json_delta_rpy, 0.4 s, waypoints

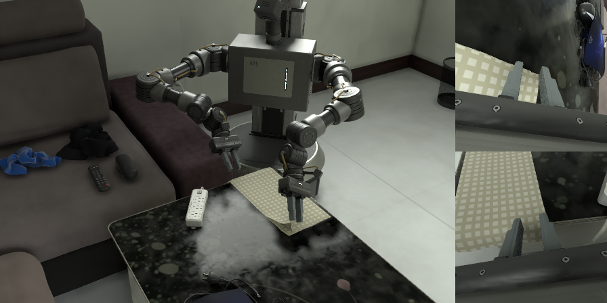R 595 -30 44, 66 54 -52, 70 -70 17, 26. L 823 229 46, 78 20 -59, 58 -58 57, 26. Camera 2007 321 1026, -82 -22 -53, -26 97 0

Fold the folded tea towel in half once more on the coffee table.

{"right": {"position": {"x": -11.8, "y": -9.9, "z": 54.5}, "rotation": {"roll": -0.1, "pitch": 0.1, "yaw": 0.0}}, "left": {"position": {"x": -13.9, "y": -3.3, "z": 56.4}, "rotation": {"roll": 0.0, "pitch": -0.1, "yaw": 0.1}}}
